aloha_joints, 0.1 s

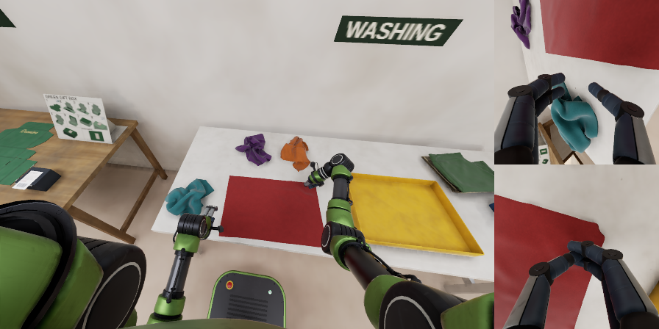R joints 12 28 66 38 -106 58, 636 -265 51, 18 3 -98, 37 -93 4, 0, tips 0 4 139, 12 -4 141, -12 -3 141. L joints 0 -30 130 1 -92 -3, 388 213 81, 74 -4 -67, -67 3 -74, 35, tips 0 26 145, 12 -25 146, -12 -25 146. Torso joints 643. Base. Head 8 52. Camera 107 10 862, 61 9 -79, 14 -99 0
[-0.002, -0.524, 2.269, 0.011, -1.607, -0.046, 0.27, 0.000, 0.026, 0.145, 0.012, -0.025, 0.146, -0.012, -0.025, 0.146, 0.213, 0.483, 1.151, 0.656, -1.850, 1.020, 0.00, 0.000, 0.004, 0.139, 0.012, -0.004, 0.141, -0.012, -0.003, 0.141, 0.643, 0.000, 0.000, 0.000, 0.140, 0.907]

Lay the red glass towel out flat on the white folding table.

[-0.002, -0.524, 2.269, 0.011, -1.607, -0.046, 0.27, 0.000, 0.027, 0.145, 0.012, -0.026, 0.146, -0.012, -0.026, 0.146, 0.217, 0.468, 1.173, 0.692, -1.767, 1.183, 0.12, 0.000, -0.016, 0.146, 0.012, 0.015, 0.146, -0.012, 0.014, 0.147, 0.643, 0.000, 0.000, 0.000, 0.140, 0.907]
